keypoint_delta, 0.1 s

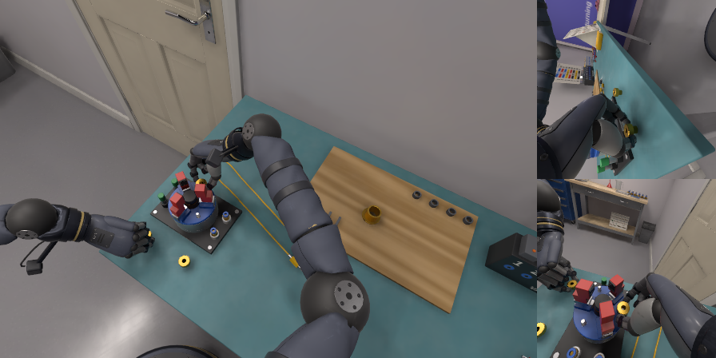R -140 609 356, -25 92 -31, -78 0 63, 11, tips 15 28 124, 15 65 125, 7 44 74, -10 40 66, -22 39 59. L -274 682 249, 30 82 49, -85 -1 53, 10, tips 15 -29 124, 16 -63 125, 7 -45 63, -10 -43 56, -22 -41 51. Camera 703, 2 86 52, 100 -2 0

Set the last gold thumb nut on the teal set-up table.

R497499502496500505513500489t502521493i503482494m500500497r500500497l501501497 L500500500508500495491500505t502484496i502516495m500500500r500500500l500500500
